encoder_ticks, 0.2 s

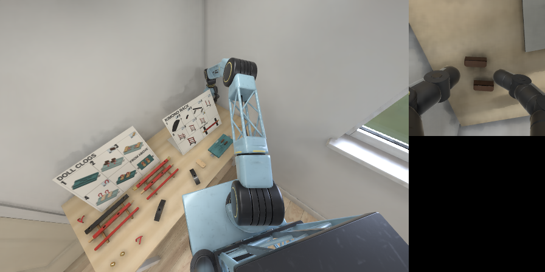R joints 16 67 16 60 -21 55 -101, 926 -137 61, 1 -5 -100, -24 97 -5, 41, tips 0 -33 176, 30 125 157, 0 31 178, -30 125 157. Torso joints 504. Base. Camera 10 183 906, 56 -16 -81, -27 -96 0
2225,2805,2224,2731,1812,2675,897,41,0,-33,176,30,125,157,0,31,178,-30,125,157,504,0,0,2048

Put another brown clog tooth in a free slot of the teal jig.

2226,2811,2223,2734,1809,2664,896,41,0,-33,176,30,124,157,0,31,178,-30,124,157,504,0,0,2048
